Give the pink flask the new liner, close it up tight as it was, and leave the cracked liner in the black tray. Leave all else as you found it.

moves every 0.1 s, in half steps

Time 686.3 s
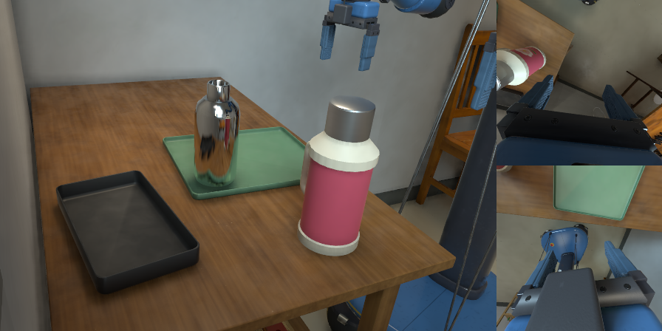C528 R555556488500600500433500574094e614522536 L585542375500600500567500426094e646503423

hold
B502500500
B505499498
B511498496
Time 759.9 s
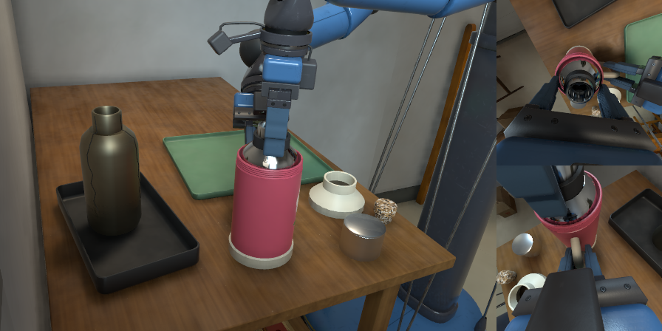C528 R509585413505571429400500493018e564519504 L512565396500600500508500600074e589500417

R501500501
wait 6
R501502501
hold
hold
L501484499
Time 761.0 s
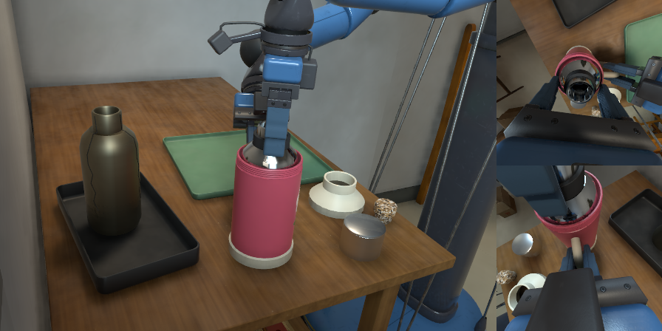C528 R509585413505571429400500493018e564519504 L512565396500600500508500600074e589500417

L503468500500502500500
L506456502500504500500
L509452508500504500500
L528466517500504500500
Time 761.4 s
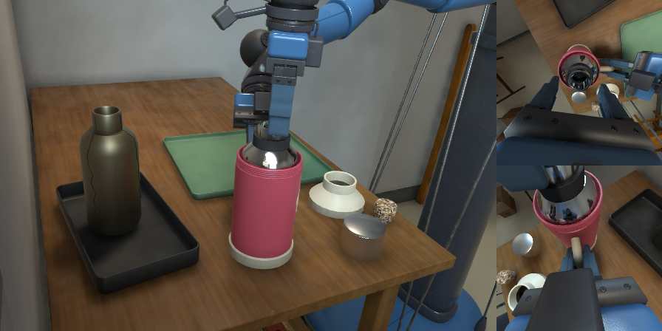C528 R509585413505571429400500493018e564519504 L513556397500600500510500599074e591502418

L551488524500504500500
L571508528500506500500
L584522532499506499510
L588532533500506497500
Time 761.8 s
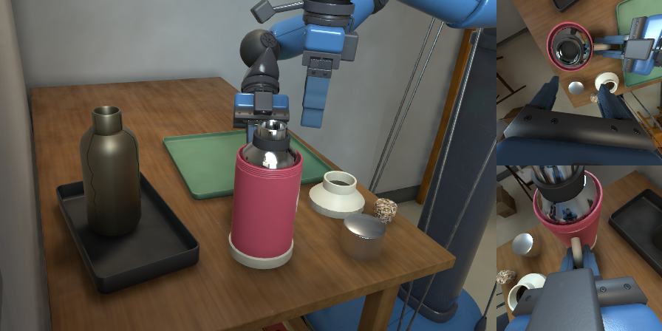C528 R509585413505571429400500493018e564519504 L528556403499600499514501599074e605511422

L588538533501506499500
L583544536501508499500
L572550542500508500500
L553554555500506500500
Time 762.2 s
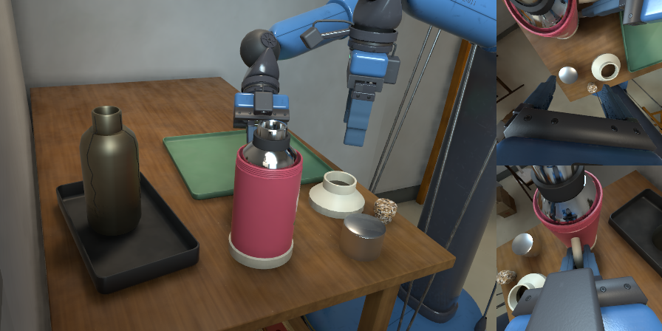C528 R509585413505571429400500493018e564519504 L544564410500600500519500598084e624519428

L535556569501506499500
L519562578501506499500
L505564579500506500500
L493564571500508500500
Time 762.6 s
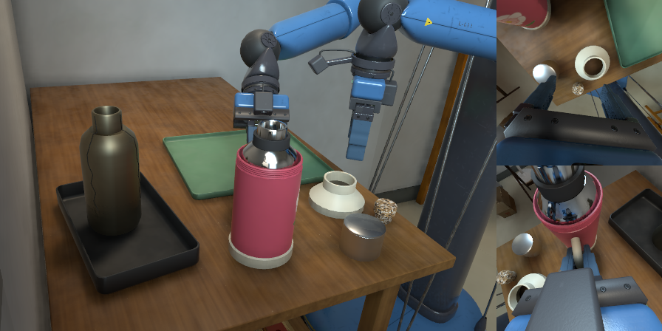C528 R509585413505571429400500493018e564519504 L551579427500600499524501597084e631521432

L488562559500506500500
L491550535
L497538516501502501500
L499520504
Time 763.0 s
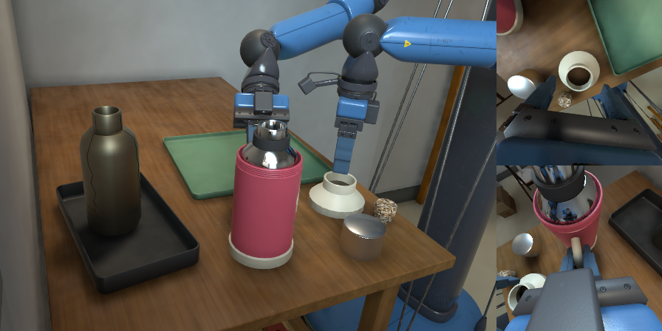C528 R509585413505571429400500493018e564519504 L550591436500600499528501596084e629520433

L500506500
hold
hold
L503516497
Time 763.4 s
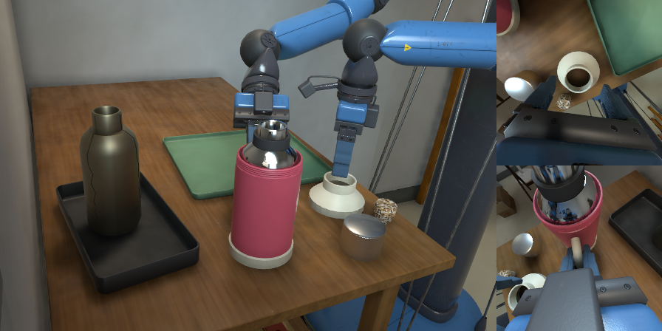C528 R509585413505571429400500493018e564519504 L550592436500600500528500596084e629521433

L502534494
L501542496
L500544500500500500460
L500532500500500500460
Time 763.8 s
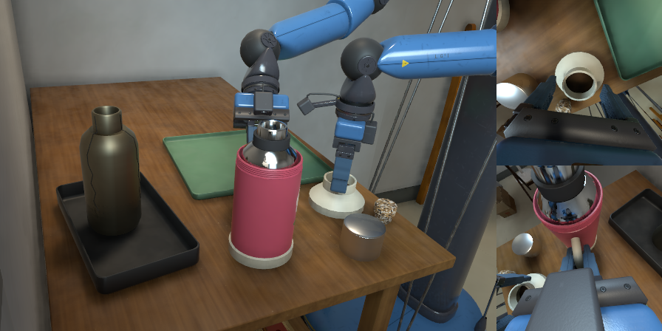C528 R509585413505571429400500493018e564519504 L550601435500600500528500596084e627520433

L500514500500500500460
L501504501500500500460
L500502500499500501460
L500502500499500501490
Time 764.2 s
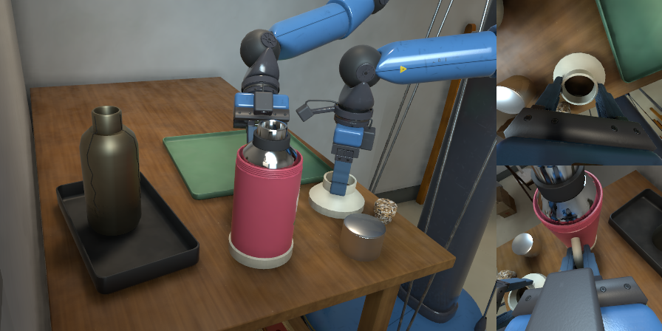C528 R509585413505571429400500493018e564519504 L550603436500600500528500596063e626520433

L500502500500500500490
L500502500500500500490
hold
hold
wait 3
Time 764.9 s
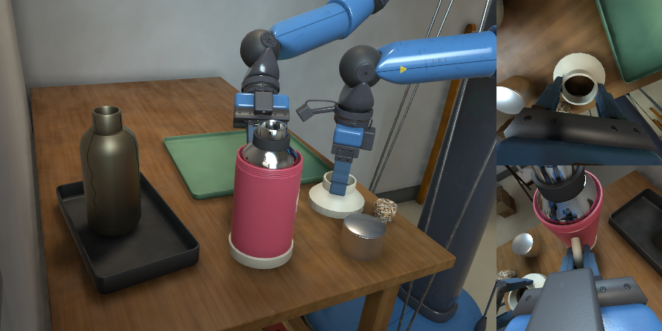C528 R509585413505571429400500493018e564519504 L550603436500600500528500596063e626520433

L503484500500498500500
L504462498500496500500
L502440486500496500500
L504426471500494500500
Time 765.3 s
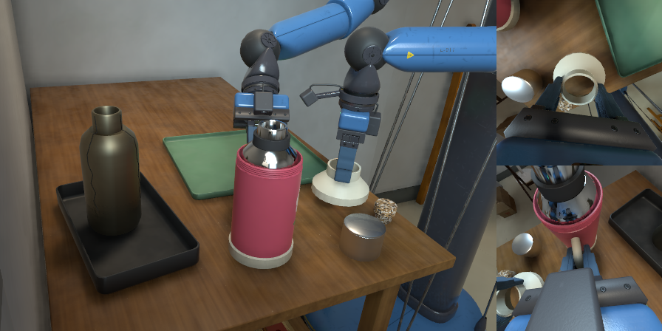C528 R509585413505571429400500493018e564519504 L551593433500600500525500597063e629521433

L507420456500492500500
L511420445499492499500
L512424436500492497500
L511426427500494497500
